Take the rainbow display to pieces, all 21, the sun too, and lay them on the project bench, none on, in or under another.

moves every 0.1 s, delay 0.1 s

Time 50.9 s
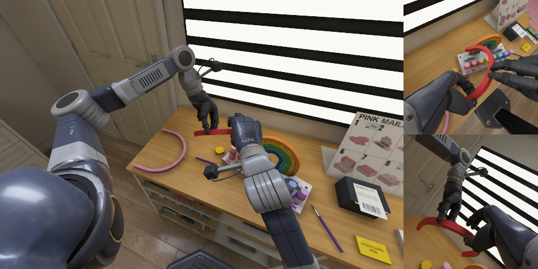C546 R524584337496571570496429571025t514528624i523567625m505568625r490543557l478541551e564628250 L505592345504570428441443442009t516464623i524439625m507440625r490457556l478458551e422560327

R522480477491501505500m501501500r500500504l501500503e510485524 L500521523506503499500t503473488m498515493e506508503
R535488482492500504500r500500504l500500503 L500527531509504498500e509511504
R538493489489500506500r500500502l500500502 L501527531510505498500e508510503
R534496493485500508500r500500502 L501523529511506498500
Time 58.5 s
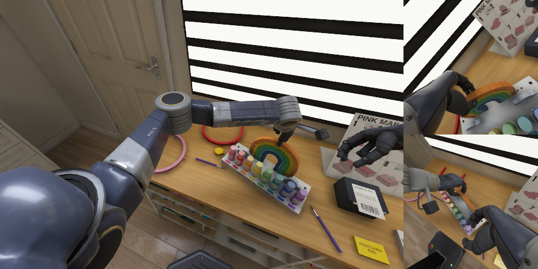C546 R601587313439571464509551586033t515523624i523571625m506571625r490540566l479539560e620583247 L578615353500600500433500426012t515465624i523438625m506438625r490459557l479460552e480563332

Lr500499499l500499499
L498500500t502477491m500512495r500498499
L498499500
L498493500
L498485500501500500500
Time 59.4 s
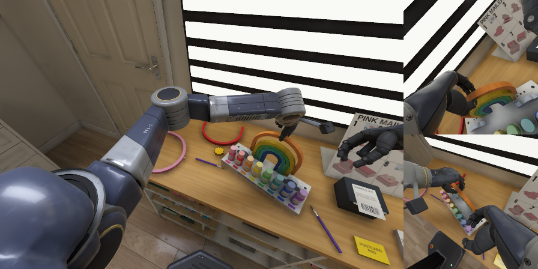C546 R601587313439571464509551586033t515523624i523571625m506571625r490540566l479539560e620583246 L577606353504600505434506426012t515466624i523438625m506438625r490457556l478458551e479560332

L496478497512500488500
R497499500 L495479496513500488500
R493499503e502498503 L493481494513500488500e483497504
R487499508e503494502 L490483493512501488500
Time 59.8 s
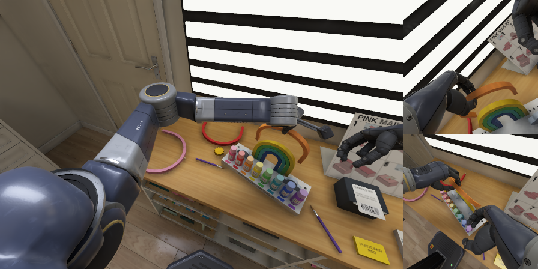C546 R601587313439571464509551586033t515523624i523571625m506571625r490540566l479539560e620583246 L577596352520595524437531429012t515466624i523438625m506438625r490457556l478458551e472558334

R479497515e503486506 L484487490510505489500
R471493523e501479511 L479488488509509489500
R467491528e500473515 L472494485508511490500
R467490530e497473518 L468497482508511490500
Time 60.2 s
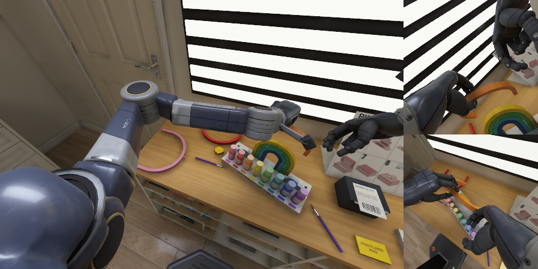C546 R591584321439571464509551585033t515523624i523571625m506571625r490540566l479539560e621576249 L570589348538585535438552441012t515466624i523438625m506438625r490457556l478458551e459558336

R468495525e493485520 L467499481507512490500
R468501518e491497518 L468499480507512490500
R475507508 L473500483506510492500
R484509498 L480500487505507494500
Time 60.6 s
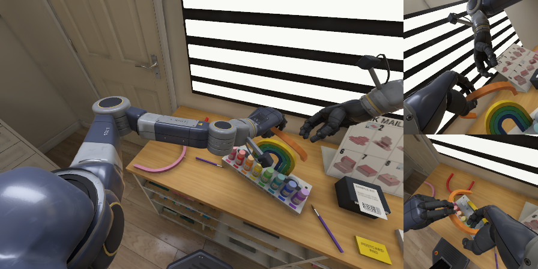C546 R578583330439571464509551585033t515523624i523571625m506571625r490540566l479539560e619569257 L558588340556574536438567459012t515466624i523438625m506438625r490457556l478458551e438568333

R493507495 L490499492503504497500
L497500497
hold
hold
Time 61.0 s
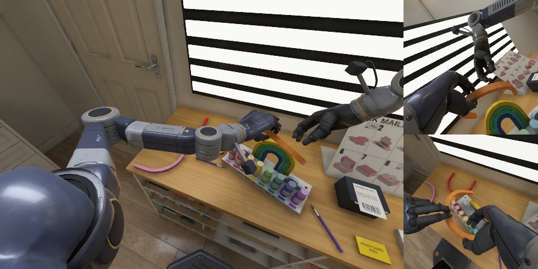C546 R575585330439571464509551585033t515523624i523571625m506571625r490540566l479539560e618572257 L554588338561571536439570465012t515466624i523438625m506438625r490457556l478458551e430574329

L499499499
hold
hold
R498499499
hold
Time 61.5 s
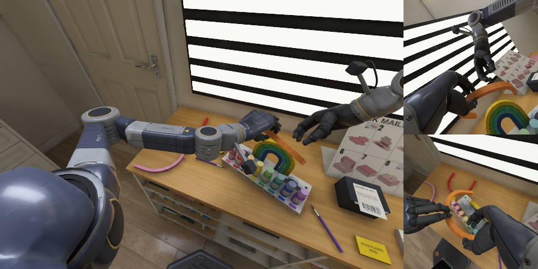C546 R575585330439571464509551585033t515523624i523571625m506571625r490540566l479539560e618572257 L554588338561571536439570464012t515466624i523438625m506438625r490457556l478458551e430574329

hold
hold
R496503497
R493508495
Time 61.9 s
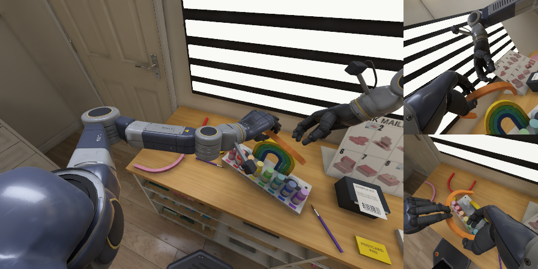C546 R575585330439571464509551585033t515523624i523571625m506571625r490540566l479539560e618572257 L554588338561571536438570464012t515466624i523438625m506438625r490457556l478458551e430574329

R489512493500500501500
R487514492500499502500t500503500i500498500m500496500
R488513493t500511500i500490500m500488500
R491510495
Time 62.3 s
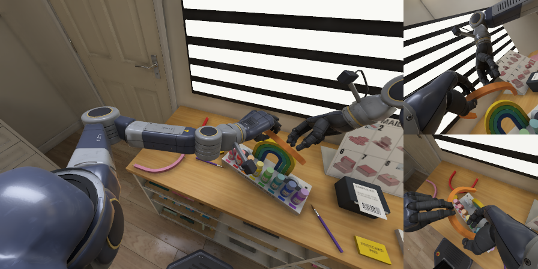C546 R571590327438570464508551586032t515523624i523570625m506570625r490540566l479539560e618576255 L554588338561571536438570464012t515466624i523438625m506438625r490457556l478458551e430574329

R495505496t500510500i500490500m500495500
Rt500502500i500496500m500496500
Rt500496500m500499500
Rt501512496i499495498m499493497r500500498l500501499
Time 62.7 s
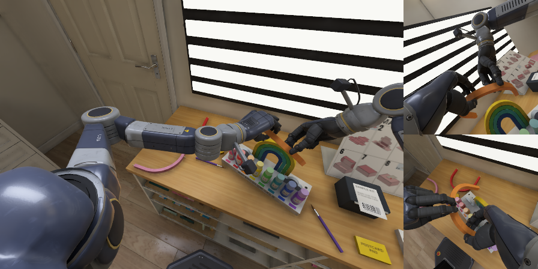C546 R568593326438570464507551586012t515533624i524560625m507561626r490540566l479539560e618579254 L554588338561571536438570464012t515466624i523438625m506438625r490457556l478458551e430574329

Rt503528488i498488495m499487493r500500497l500500497
Rt505537481i497483492m499482490l501500497
Rt505535482r500500497l501500497
Rt504534483i497482493r500500497l501501497 Lt502478491m500513494
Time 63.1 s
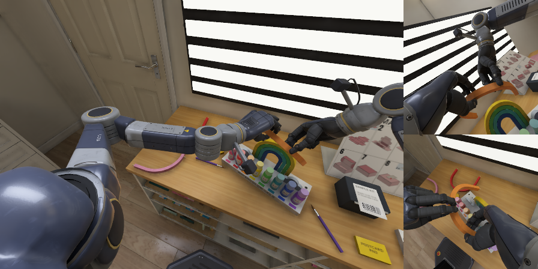C546 R568593326438570464507551586008t516535623i523559624m508558625r490540564l479539557e618579254 L554588338561571536438570464012t515466624i523438625m506438625r490457556l478458551e430574329

Ri497483493r500500497
Rt503532484i497484493m495483491r500500497l500500498
Rt503530486i497486494m495485492r500500497l500500498
Rt503527488i498487495m498485493l500500498
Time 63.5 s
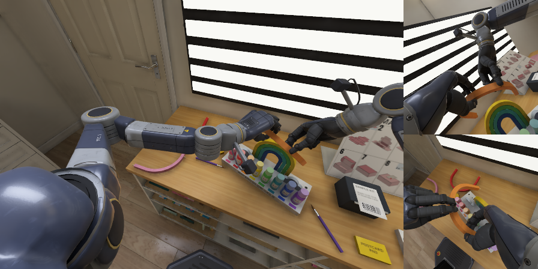C546 R568593326438570464507551586008t515535623i523558625m507558625r490540560l479540554e618579254 L554588338561571536439570464012t515466624i523438625m507438625r490457556l478458551e430573329

Rm502486494r500501498l500501498
Rt505526489
R500500500t504526489m499486493r499501499
Rt503524490i498488495m499487493r499501499l500501499
